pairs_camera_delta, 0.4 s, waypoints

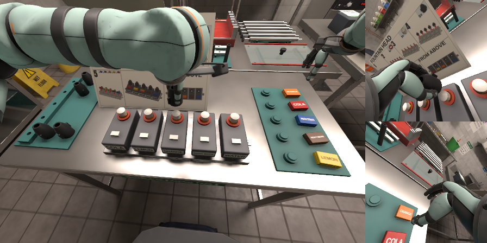R 423 -172 471, 3 59 81, 35 -76 55, 59, tips 13 3 105, 18 75 105, 4 75 105. L -21 -73 380, 3 59 81, 27 77 -58, 32, tips 13 -16 104, 18 -60 105, 3 -60 105. Base. Head 5 37. Camera 404, -3 -59 -81

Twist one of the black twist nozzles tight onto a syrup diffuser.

R: position x=-1 y=+0 z=+0 rotation rx=-0.2 ry=-0.3 rz=-0.6 grip=+1 thumb thumb_x=+0 thumb_y=+0 thumb_z=+0 index index_x=+0 index_y=+0 index_z=+0 middle middle_x=-1 middle_y=+0 middle_z=+0 | L: position x=+99 y=+14 z=-13 rotation rx=-0.1 ry=-0.6 rz=-1.4 grip=-15 thumb thumb_x=+1 thumb_y=-17 thumb_z=-4 index index_x=-1 index_y=+10 index_z=-2 middle middle_x=+0 middle_y=+5 middle_z=-1 | base forward=+0 left=+0 turn_left=+0.0
